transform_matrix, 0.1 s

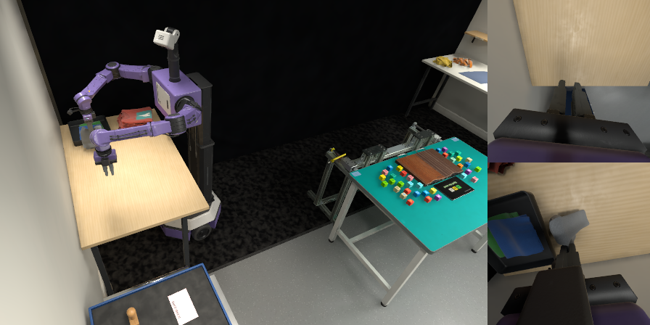R 535 -234 965, 0 1 -100, 12 99 1, 4. L 576 363 1096, 0 0 -100, -96 29 0, 16. Base. Camera 761 1651 2219, -47 -60 -65, -83 56 8
right matrix: -0.992 0.123 0.003 0.535 0.123 0.992 0.006 -0.234 -0.002 0.006 -1.000 0.965; gripper: 0.004
left matrix: -0.292 -0.956 -0.002 0.576 -0.956 0.292 0.001 0.363 0.000 0.002 -1.000 1.096; gripper: 0.016
base: 0.000 0.000 0.000

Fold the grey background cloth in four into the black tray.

right matrix: -0.992 0.123 0.002 0.532 0.123 0.992 0.002 -0.267 -0.002 0.002 -1.000 0.954; gripper: 0.006
